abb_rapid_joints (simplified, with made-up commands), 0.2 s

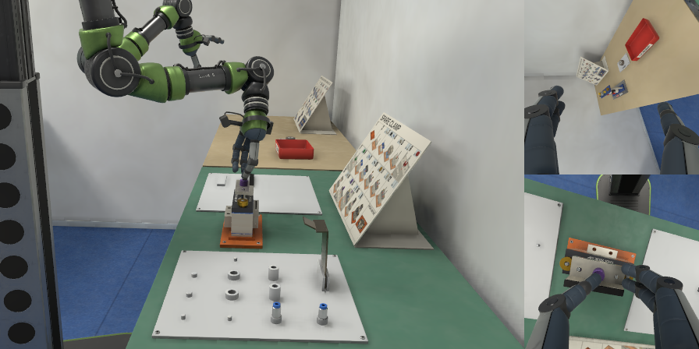R joints -12 3 92 -34 -107 -92, 433 -184 957, -19 9 -98, -6 99 10, 28, tips 0 -23 146, 12 22 147, -12 21 147. L joints 35 -4 130 0 -106 0, 469 491 1189, 71 50 -50, -41 -28 -87, 126, tips 0 75 145, 12 -74 147, -12 -74 147. Torso joints 826. Base. Camera 160 -1295 1282, 27 92 -28, 96 -27 4
T_ROB_R: MoveAbsJ [-12.5,2.6,91.7,-33.8,-106.7,-91.7], v10, fine, tool0;
T_ROB_R: g_MoveTo 27.7;
T_ROB_R: Set_thumb [0.0,-23.1,145.6];
T_ROB_R: Set_index [11.5,22.0,146.8];
T_ROB_R: Set_middle [-11.5,21.5,146.9];
T_ROB_L: MoveAbsJ [34.8,-3.7,129.8,-0.1,-105.7,0.1], v10, fine, tool0;
T_ROB_L: g_MoveTo 126.1;
T_ROB_L: Set_thumb [0.0,75.2,145.4];
T_ROB_L: Set_index [11.5,-74.1,146.5];
T_ROB_L: Set_middle [-11.5,-74.1,146.5];
Set_torso [825.7];
Set_base [0.0,0.0,0.0];

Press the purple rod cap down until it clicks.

T_ROB_R: MoveAbsJ [-12.4,2.8,89.3,-33.0,-104.9,-90.6], v50, fine, tool0;
T_ROB_R: g_MoveTo 27.0;
T_ROB_R: Set_thumb [0.0,-22.8,146.0];
T_ROB_R: Set_index [11.5,21.9,146.9];
T_ROB_R: Set_middle [-11.5,21.6,146.8];
T_ROB_L: MoveAbsJ [34.6,-3.5,129.5,-0.2,-105.7,0.2], v10, fine, tool0;
Set_base [0.2,0.0,0.0];
